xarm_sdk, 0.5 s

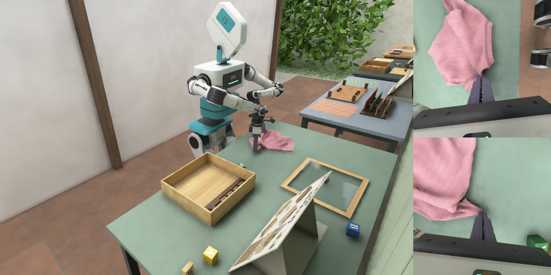R 417 -122 26, 0 -1 -100, 52 -85 1, 2. L 329 129 25, 43 1 -90, -90 -6 -43, 3. Base. Camera 1051 -1226 801, -60 64 -48, 74 67 -3
right.set_servo_cartesian([416.8, -121.7, 25.6, 179.3, 0.1, 31.6])
right.set_gripper_position(15)
left.set_servo_cartesian([328.5, 128.8, 25.4, -154.8, -1.1, -86.9])
left.set_gripper_position(21)
base.move(0.0, 0.0, 0.0)

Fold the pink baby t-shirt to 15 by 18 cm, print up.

right.set_servo_cartesian([417.5, -123.1, 25.4, 179.0, 0.2, 31.7])
right.set_gripper_position(0)
left.set_servo_cartesian([328.5, 128.7, 25.8, -155.1, -1.2, -87.0])
left.set_gripper_position(134)
